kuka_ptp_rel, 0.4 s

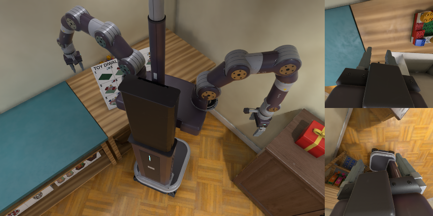R joints 74 33 30 109 0 8 -5, 145 -488 132, 0 0 -100, -94 -34 0, 94. L joints 83 45 22 77 1 36 -41, 121 644 166, 1 0 -100, 68 -73 1, 42. Torso joints 781. Base. Camera -558 -217 1148, 51 20 -83, 38 -93 0

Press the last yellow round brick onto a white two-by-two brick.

L: PTP_REL {A1 2.26, A2 0.47, A3 -0.18, A4 -0.58, A5 0.05, A6 0.39, A7 -1.56}
